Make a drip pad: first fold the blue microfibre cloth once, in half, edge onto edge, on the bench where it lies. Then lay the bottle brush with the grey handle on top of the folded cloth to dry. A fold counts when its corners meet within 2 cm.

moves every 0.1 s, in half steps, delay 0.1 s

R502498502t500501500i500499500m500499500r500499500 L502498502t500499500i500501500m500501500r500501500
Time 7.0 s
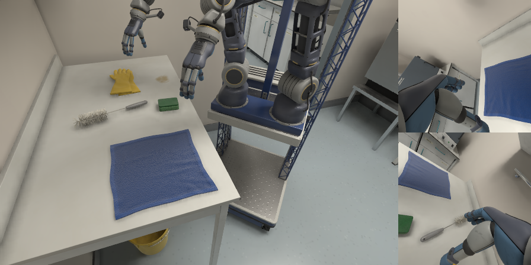C542 R435586480500600500455500411080t513490603i518589604m503590605r489590602e520521485 L497573383500600500545500589081t513510603i518411604m503411605r489410602e585520439

R499504485500496500500t500504501i500498501r500498500 L500508508500496500500t500497501i500502501r500502500
R496514460500490500500t500509502i500495501m500497500r500496500 L498524520500488500500t500491503i500505502m500503501r500505500
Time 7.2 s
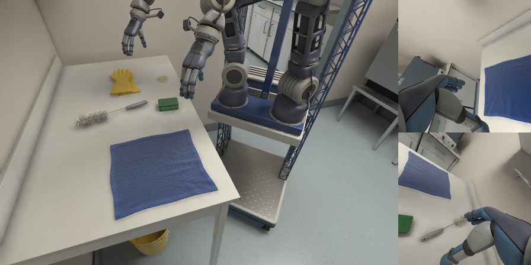C542 R435586480500600500455500411080t513490603i518588605m503589605r489589602e520521485 L497573383500600500545500589081t513510603i518412605m503411605r489410602e585520439

R491526435498482500500t500505501i500496501m500499500 L494540531498480500500t500495501i500503501m500501500
R488534418498476500500t500501500i500498500m500499500r500499500 L490552539498474502500t500492501i500506501m500502500r500506500
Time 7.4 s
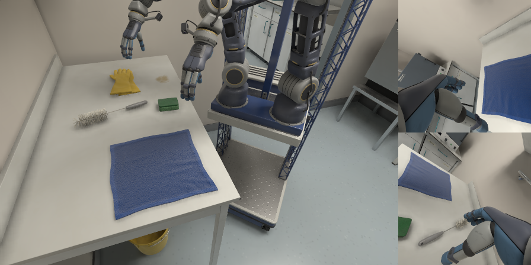C542 R434588474500600500459500409079t513495605i518585605m503588605r490587602e519521484 L496577386500600500540500592080t513505605i518414605m503412606r490414602e584521440

R486538407498474502500t500501500i500498500m500495500r500496500 L489560543498470502500t500498500i500502500m500504500
R484538405498474502500t500502500i500497500r500495500 L491562545498470500500t500499499i500500499m500505500r500504500
